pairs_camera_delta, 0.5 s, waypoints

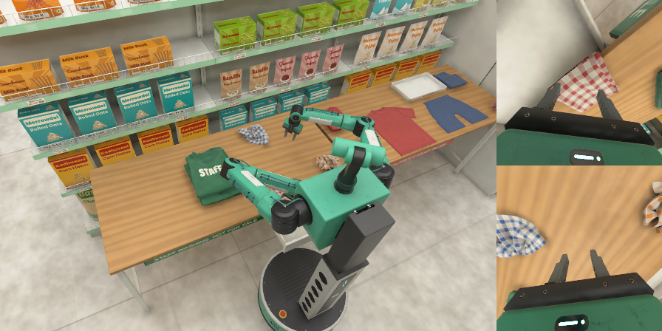R 257 -179 1961, -8 57 82, 87 45 -23, 43. L 230 195 1797, -20 34 92, -87 -49 -1, 73. Base. Camera 2359, 4 -63 -77

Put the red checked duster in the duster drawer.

R: position x=+0 y=+0 z=+0 | L: position x=+4 y=+17 z=+2 rotation rx=+4.0 ry=+0.8 rz=+19.1 grip=-4 | base forward=+0 left=+0 turn_left=+0.0
